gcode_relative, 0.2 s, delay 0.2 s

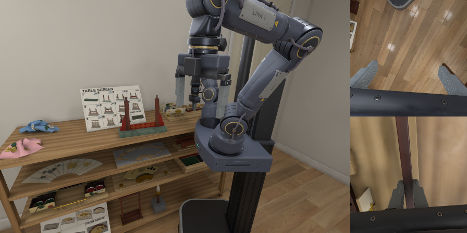R 124 -542 69, -1 -1 -100, -43 90 0, 15. L 258 458 416, 0 0 -100, -71 71 0, 110. Base. Camera 327 864 544, -3 -93 -36, -100 2 3

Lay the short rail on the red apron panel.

T1 G91 G1 X37.3 Y22.5 Z15.3 A-0.4 B1.4 C-0.4 S0.0
T2 G91 G1 X0.0 Y0.3 Z-0.1
